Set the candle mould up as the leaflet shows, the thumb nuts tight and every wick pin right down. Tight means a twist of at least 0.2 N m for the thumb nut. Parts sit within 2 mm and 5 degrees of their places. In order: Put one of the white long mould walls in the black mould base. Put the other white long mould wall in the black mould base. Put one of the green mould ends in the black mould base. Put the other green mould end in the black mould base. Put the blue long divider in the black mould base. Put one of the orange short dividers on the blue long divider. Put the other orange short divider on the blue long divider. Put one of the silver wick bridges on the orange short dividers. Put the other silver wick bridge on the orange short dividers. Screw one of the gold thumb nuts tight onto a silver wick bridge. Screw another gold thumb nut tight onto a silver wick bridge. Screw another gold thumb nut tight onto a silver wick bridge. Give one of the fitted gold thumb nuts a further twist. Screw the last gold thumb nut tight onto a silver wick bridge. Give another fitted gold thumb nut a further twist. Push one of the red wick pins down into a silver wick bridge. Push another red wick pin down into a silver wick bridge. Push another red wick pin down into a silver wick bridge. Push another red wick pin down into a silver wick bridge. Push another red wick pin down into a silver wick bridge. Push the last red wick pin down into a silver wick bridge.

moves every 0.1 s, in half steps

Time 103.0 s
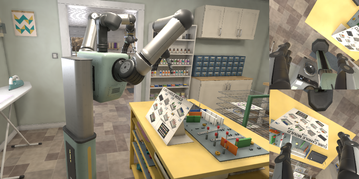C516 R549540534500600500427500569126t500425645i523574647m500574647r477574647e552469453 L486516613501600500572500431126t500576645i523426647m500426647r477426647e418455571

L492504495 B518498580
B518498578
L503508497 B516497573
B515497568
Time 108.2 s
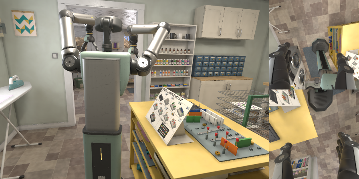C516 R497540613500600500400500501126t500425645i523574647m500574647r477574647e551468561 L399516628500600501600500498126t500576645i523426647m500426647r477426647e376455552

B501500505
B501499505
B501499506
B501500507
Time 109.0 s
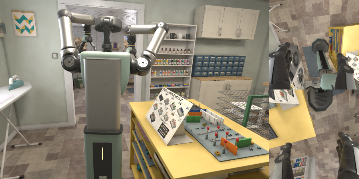C516 R493540616500600500400500497126t500425645i523574647m500574647r477574647e548468565 L394516627500600501600500502126t500576645i523426647m500426647r477426647e374455550

B502499508
B502499508
B502499509
B502500509
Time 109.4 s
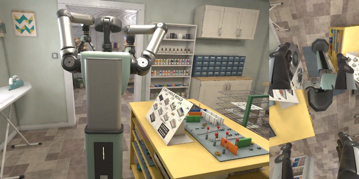C516 R491540617500600500400500495126t500425645i523574647m500574647r477574647e547468569 L391516627500600501600500504126t500576645i523426647m500426647r477426647e373455549

B502500509
B502500509
B502499509
B502499509
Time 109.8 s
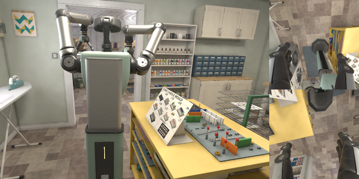C516 R487540619500600500400500492126t500425645i523574647m500574647r477574647e545468572 L387516626500600501600500507126t500576645i523426647m500426647r477426647e372455548

B502500509
B501500509
B501499509
B502499509
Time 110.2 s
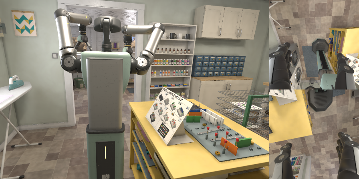C516 R485540621500600500401500489126t500425645i523574647m500574647r477574647e544468575 L384516625500600501600500510126t500576645i523426647m500426647r477426647e371455546

B502500508
B502500508
B502500508
B502500507
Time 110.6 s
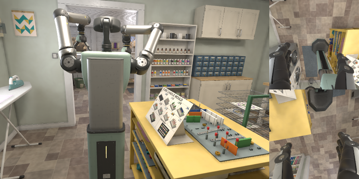C516 R482540622500600500401500487126t500425645i523574647m500574647r477574647e542468578 L382516624500600501599500512126t500576645i523426647m500426647r477426647e370455545

B501499507
B501499507
B501500506
B502500506
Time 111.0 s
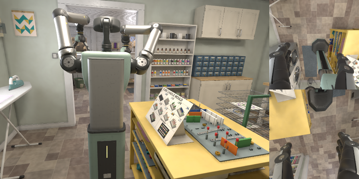C516 R480540623500600500401500485126t500425645i523574647m500574647r477574647e540468580 L380516623500600501599500514126t500576645i523426647m500426647r477426647e369455544

B502500505
B501500505
B501500504
B501499504
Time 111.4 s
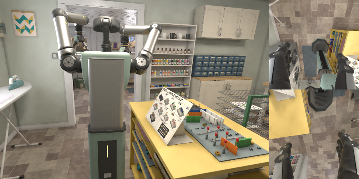C516 R478540624500600499401500484126t500425645i523574647m500574647r477574647e539468582 L378516623500600501599500515126t500576645i523426647m500426647r477426647e369455543

B501499503
B500500503
hold
hold
